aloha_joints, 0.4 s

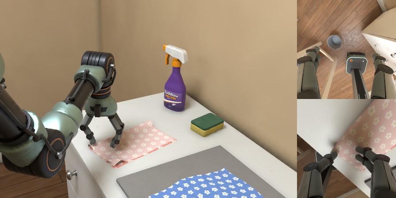R joints 23 2 85 1 -107 79, 534 -255 891, 0 -2 -100, 18 -98 2, 44, tips 0 -31 146, 12 30 146, -12 30 147. L joints 51 0 49 0 -100 90, 657 238 952, 0 0 -100, 0 -100 0, 126, tips 0 75 145, 12 -74 147, -12 -74 147. Torso joints 794. Camera -279 -621 1477, 86 24 -45, 28 -96 2
[0.886, 0.000, 0.857, -0.001, -1.742, 1.572, 1.00, 0.000, 0.075, 0.145, 0.012, -0.074, 0.147, -0.012, -0.074, 0.147, 0.395, 0.033, 1.484, 0.009, -1.876, 1.380, 0.35, 0.000, -0.031, 0.146, 0.012, 0.030, 0.146, -0.012, 0.030, 0.147, 0.794]

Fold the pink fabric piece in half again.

[0.887, 0.000, 0.856, -0.001, -1.742, 1.572, 1.00, 0.000, 0.075, 0.145, 0.012, -0.074, 0.147, -0.012, -0.074, 0.147, 0.392, 0.030, 1.466, 0.007, -1.856, 1.378, 0.35, 0.000, -0.032, 0.146, 0.012, 0.030, 0.147, -0.012, 0.030, 0.147, 0.794]
